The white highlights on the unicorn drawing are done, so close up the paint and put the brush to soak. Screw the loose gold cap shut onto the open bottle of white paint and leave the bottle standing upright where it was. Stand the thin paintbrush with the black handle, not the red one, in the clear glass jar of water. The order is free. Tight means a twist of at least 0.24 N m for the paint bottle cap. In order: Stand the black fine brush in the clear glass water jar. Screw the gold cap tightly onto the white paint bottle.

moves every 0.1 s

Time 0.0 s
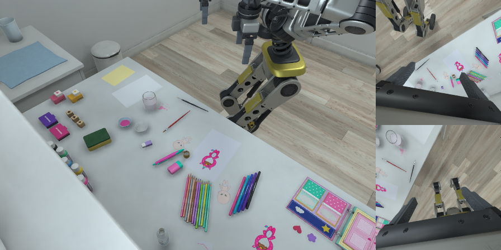C549 R513627512500600500496500600110e513589582 L543626443500600500504500400110e609578413

hold
hold
L499501499501500501500
L498503497502500501500
L497505496503499502500
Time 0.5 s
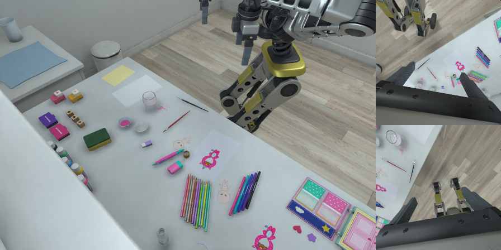C549 R513627512500600500496500600110e513589582 L543626442498600502504502400110e609580412

L496507495504499503500e502515492
L494510495505500504500e502520489
L492513494506500504500e500524488
L490514496507501504500e498526488
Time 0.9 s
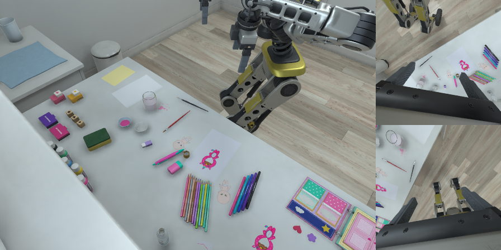C549 R513627512500600500496500600110e513589582 L540631440493599511504511401110e610588408

L488516498507502505500e496528488
L486518500506503505500e493530487
L484520503506504505500e488532487
L482520506506505504500e484531488
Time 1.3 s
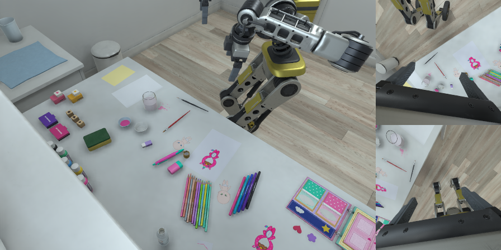C549 R513627512500600500496500600110e513589582 L533639440486597521498521402110e607601402

L480520510505507504500e479527490
L478520514504509505500e476527491
L477518517502510505500e473524492
L478517519500510504500e470517494
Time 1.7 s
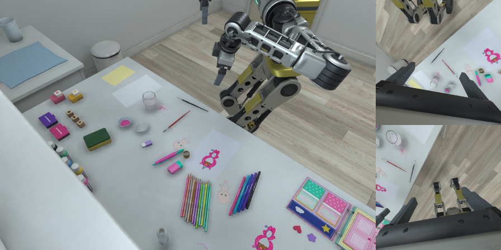C549 R513627512500600500496500600110e513589582 L524647446484595528483525405110e596612398

L478515520499511504500e469512496
L479513520498512505500
L481512520496512505500
Re500500499 L483510519495511504500e470501502
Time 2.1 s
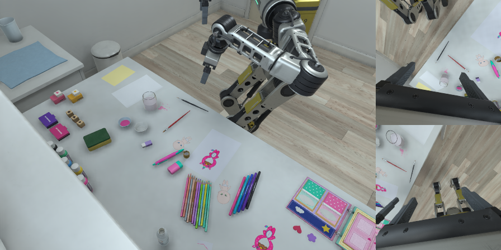C549 R513627512500600500496500600110e513589582 L515653455483595527465519408110e582617398

L484508516494510504500e473495504
Re500499500 L484506514492510505500e474491504
L487506512493509504500e478491505
L490505509494507503500e483492504
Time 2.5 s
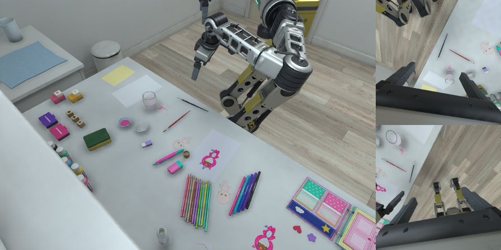C549 R513627512500600500496500600110e513589582 L509656461480596520452508413110e571614399

L492504506494506503500e486492504
L494502504495505503500e491492503
L496501503497504502500
L498501502498502501500
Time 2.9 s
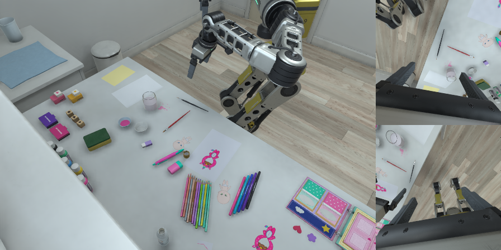C549 R513627512500600500496500600110e513589582 L506657462478596515446501416110e567611401

hold
L500500500
hold
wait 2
R500503500 L500503500
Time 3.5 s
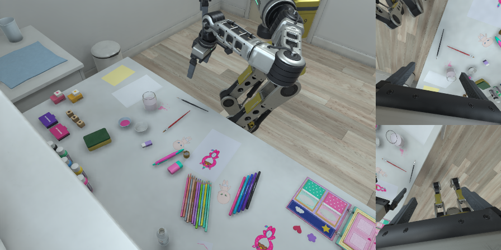C549 R513627512500600500496500600110e513589582 L506657463478596514446500416110e566611401

R500508500e500508500 L500508500e500508500
R500515500e500515500 L500515500e500515500
R500520500e500520500 L500520500e500520500
R500524500e499523500 L500524500e500522500
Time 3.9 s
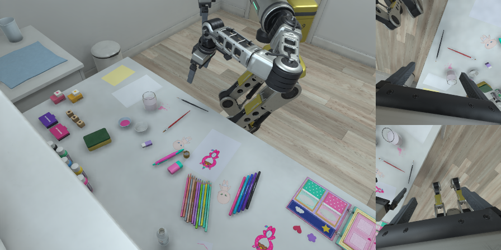C549 R513635512500600500496500600110e513594582 L506664463478596514446500416110e566616401

R500525500e499523500 L500525500e500522500
R500522500e500521500 L500522500e500521500
R500521500e500521500 L500521500e500521500
R500521500e500521500 L500521500e500521500
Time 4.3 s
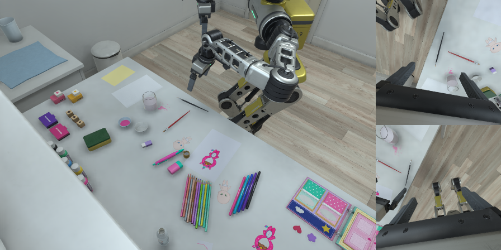C549 R513645512500600500496500600110e513604582 L506674463478596514446500416110e566626401

R500521500e500521500 L500521500e500521500
R500520500e500521500 L500521500e500521500
R500520500e500520500 L500520500e500521500
R500519500e500519500 L500519500e499520500
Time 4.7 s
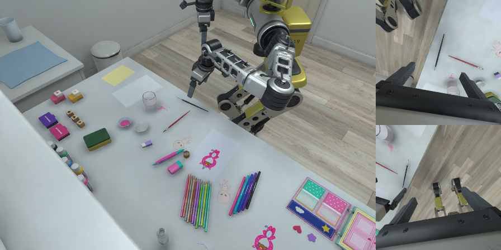C549 R513654512500600500496500600110e513613582 L506683463478596514446500416110e566635401

R500519500e500519500 L500519500e500519500
R500519500e500519500 L500519500e500519500
R500519500e500519500 L500519500e500519500
R500517500e500518500 L500518500e500518500
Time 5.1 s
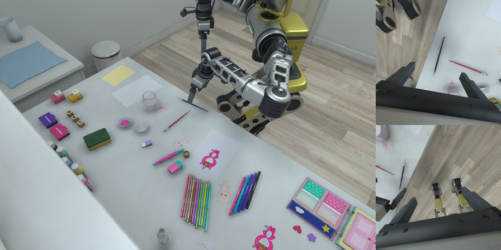C549 R513662512500600500496500600110e513622582 L506692463478596514446500416110e566643401

R500514500e501516500 L500513500e500516500
R500508500e502511499 L500507500e499512500
R500502500
hold
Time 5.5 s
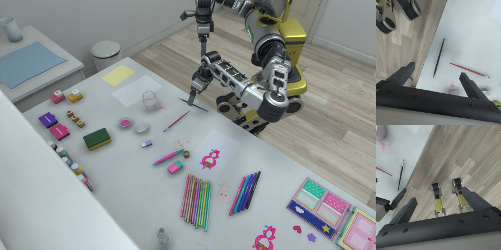C549 R513665512500600500496500600110e513626582 L506694463478596514446500416110e566649401

hold
hold
L500501500500500500460
L499502500500500500460
L499504501500500500460
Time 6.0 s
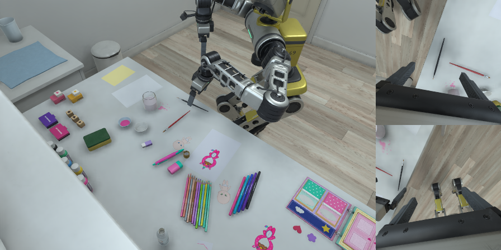C549 R513665512500600500496500600110e513626582 L506695463478596514446500416110e566648401

L499507501
L498509501
L498511501500500500460
L498513501500500500460
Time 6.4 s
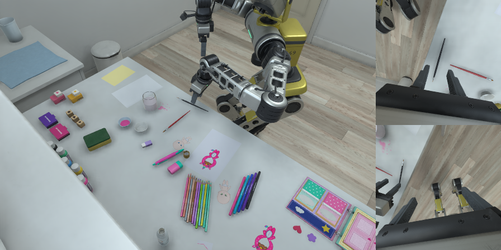C549 R513665512500600500496500600110e513626582 L505699463478597514446500416031e565649401

L498514502500500500481
L497514503
L497514502
L498513502
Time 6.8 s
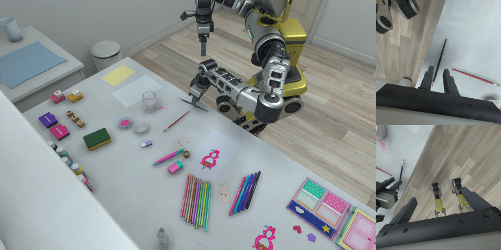C549 R513665512500600500496500600110e513626582 L504705464478597514446500416024e563651401

L498512501
L498510501
L499508501
L499505501
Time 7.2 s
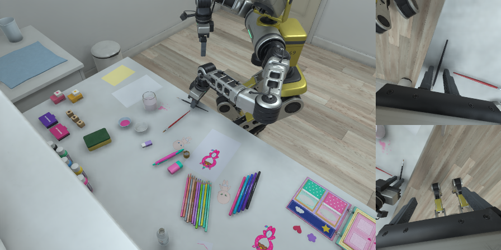C549 R513665512500600500496500600110e513626582 L504709464478597514446500416024e562652402

hold
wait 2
L500501500
L500502500500500500495
hold
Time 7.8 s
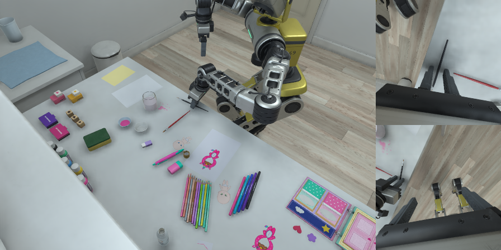C549 R513665512500600500496500600110e513626582 L503710465478597514446500416021e562652402

L500501500500500500495
L500500500500500500495
L500500500500500500495
hold
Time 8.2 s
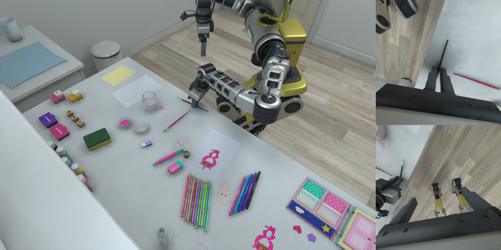C549 R513665512500600500496500600110e513626582 L503710465478597514446500416011e562652402

L500500500500500500497
hold
L500500500500500500497
hold
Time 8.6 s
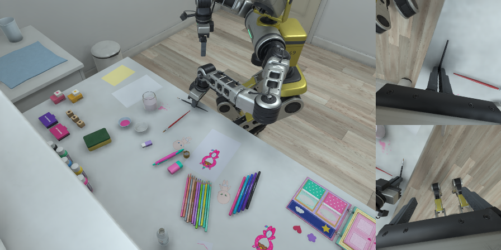C549 R513665512500600500496500600110e513626582 L503710465478597514446500416005e562652402

hold
hold
L500496501
L500491501500500500505
L500483500
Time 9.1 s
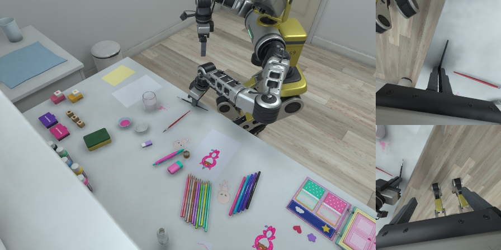C549 R513665512500600500496500600110e513626582 L503708465478596514446500416005e562652402

L499477499499501500500
L496473498497503499500
L492473497494506497500e486484507
L488478496491509496500e480482510
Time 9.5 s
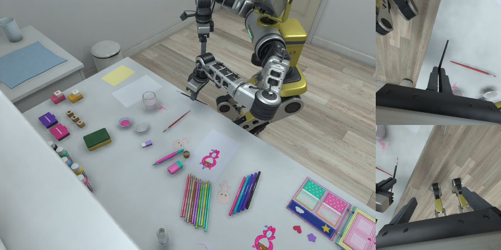C549 R513665512500600500496500600110e513626582 L502697464480597511442498419005e559647403

L485483494489511496500e476486513
L483486494488512496500
L483486494488512496500
L484486493488512496500
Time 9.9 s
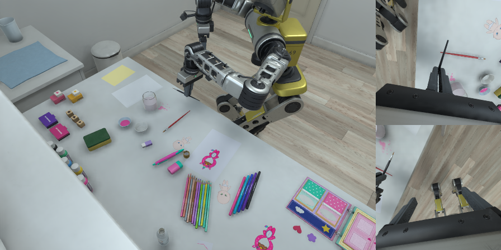C549 R513665512500600500496500600110e513626582 L495690461488599497428489431005e549642409

L484486492488512496500
L484486492487512496500
L483486493487512496500
L482486493488512497500
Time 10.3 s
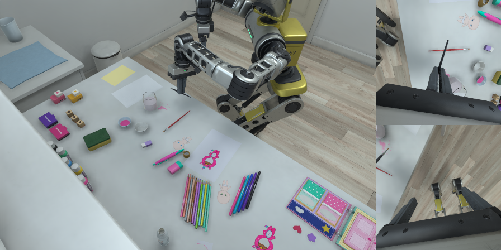C549 R513665512500600500496500600110e513626582 L488684458492598480416483448005e541637416

L482486493488512496500
L483486493488512496500
L482486494488512496500e489484519
L482486494488512496500e492479520
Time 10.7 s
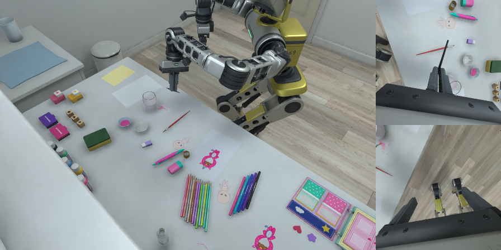C549 R513665512500600500496500600110e513626582 L480678455493593465407481468005e535632424

L482486494488512496500e493479520
L482485493488512497500e494481519
L482484492488512497500e494486518
L482484493488513496500
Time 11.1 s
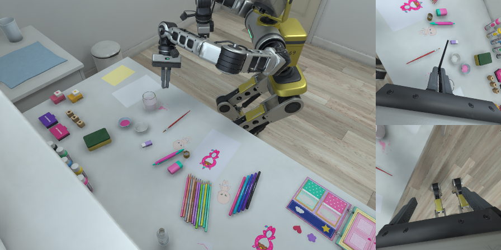C549 R513665512500600500496500600110e513626582 L472671452491586450402483488005e532624432

L481485494488513496500
L480488497488512496500
L477493500488512496500
L474498502488512496500
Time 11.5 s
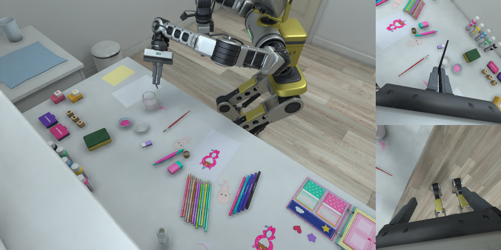C549 R513665512500600500496500600110e513626582 L463666451486577438401490510005e528622440

L473500503488512496500
L476501502489511497500
L479501502491510498500
L485501501494507498500
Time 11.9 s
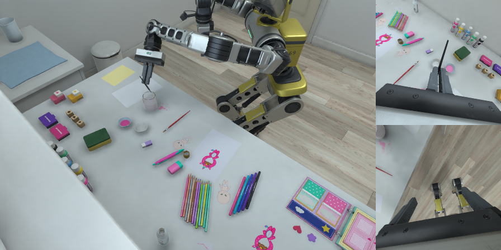C549 R513665512500600500496500600110e513626582 L453666451479567429404498526005e523624448

L490501502496504499500
L495501501498502500500
hold
L500500500
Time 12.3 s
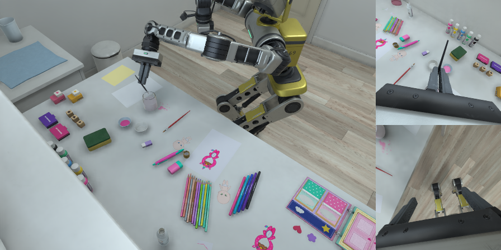C549 R513665512500600500496500600110e513626582 L450667452477565427405500530005e522625450

hold
hold
L500502501
L501505501
L500509502e499500502
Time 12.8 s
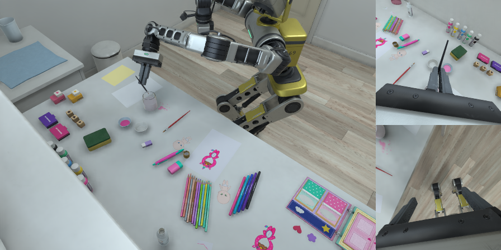C549 R513665512500600500496500600110e513626582 L450668452477565427405500530005e522626450

L500512502
L500515502
L500517501
L500518502
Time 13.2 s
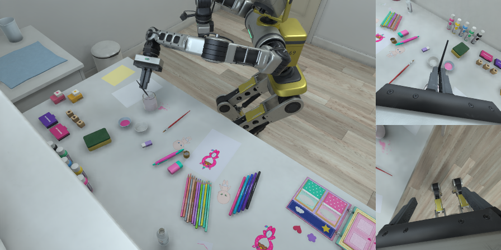C549 R513665512500600500496500600110e513626582 L450675453477565427405500530005e521627451

L501518503
L501519503
L500518502
L501516501
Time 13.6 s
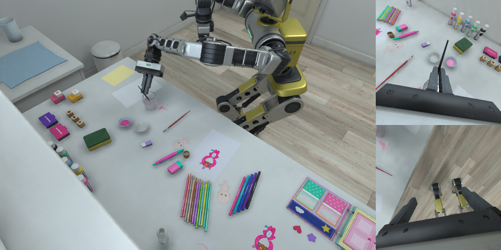C549 R513665512500600500496500600110e513626582 L451683454477565427405500530005e519631451

L502513501
L501509501
L500506501
hold
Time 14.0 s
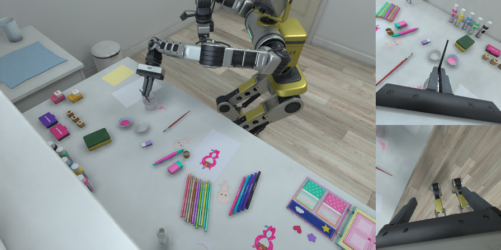C549 R513665512500600500496500600110e513626582 L451686454477565427405500530005e518633451

L500501500
hold
hold
L500500500500500500515
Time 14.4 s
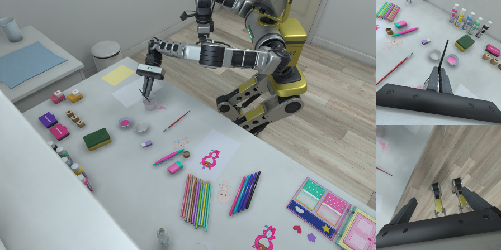C549 R513665512500600500496500600110e513626582 L451686454477565427405500530005e518633451

hold
hold
hold
L500500501500500500510
